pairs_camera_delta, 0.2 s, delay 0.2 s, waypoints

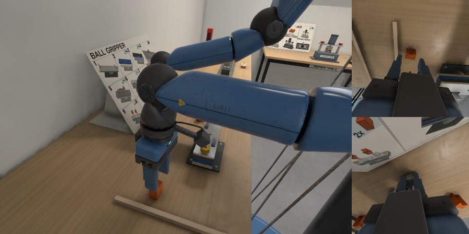R -57 20 739, -6 85 52, 53 -42 74, 20. L -42 136 453, -6 85 53, 41 -46 79, 45. Base. Camera 426, 6 -85 -52

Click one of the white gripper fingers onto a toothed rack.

R: position x=+0 y=-5 z=-3 rotation rx=+0.0 ry=-0.1 rz=+0.1 grip=-20 | L: position x=+1 y=+0 z=+0 grip=+1 | base forward=+0 left=+0 turn_left=+0.0
